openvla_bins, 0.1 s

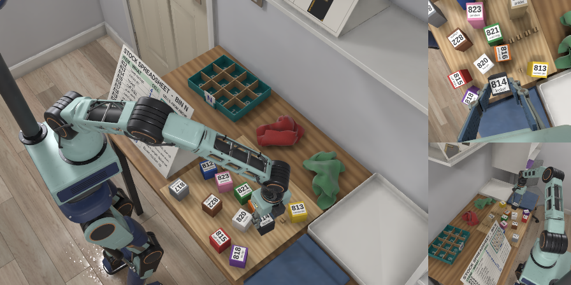R 155 230 1473, -2 51 86, 87 -41 26, 48. Base. Camera 2251, -4 -60 -80

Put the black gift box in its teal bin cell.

127 115 125 128 130 131 83 128 128 128
